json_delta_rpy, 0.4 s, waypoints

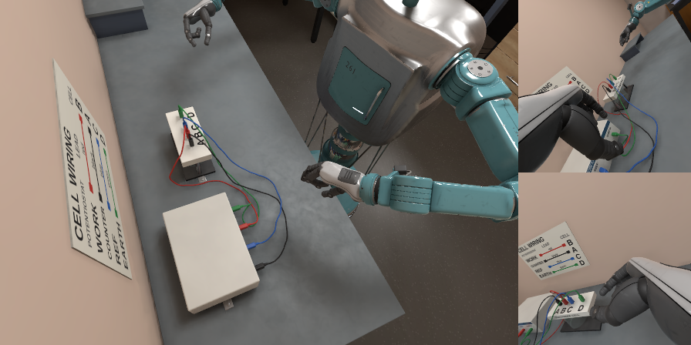R 488 -372 1121, 34 84 -42, 92 -39 -3, 12, tips 15 28 125, 16 67 126, 6 44 74. L 501 209 1089, 16 -30 -94, -42 84 -34, 32, tips 15 -14 125, 15 -79 125, 7 -44 74. Base. Camera 832 374 1711, -33 -38 -87, -81 58 6

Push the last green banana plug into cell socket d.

{"right": {"position": {"x": -0.1, "y": 0.0, "z": 0.1}, "thumb": {"thumb_x": 0.2, "thumb_y": 0.0, "thumb_z": 0.0}, "index": {"index_x": 0.3, "index_y": 0.2, "index_z": -0.7}, "middle": {"middle_x": 0.0, "middle_y": 0.1, "middle_z": -0.1}}, "left": {"position": {"x": -26.9, "y": 13.2, "z": 25.3}, "rotation": {"roll": -0.1, "pitch": 0.2, "yaw": -0.1}, "grip": 0.34, "thumb": {"thumb_x": 0.1, "thumb_y": 0.4, "thumb_z": 0.0}, "index": {"index_x": 0.0, "index_y": -0.1, "index_z": 0.0}, "middle": {"middle_x": 0.0, "middle_y": 0.0, "middle_z": 0.1}}}
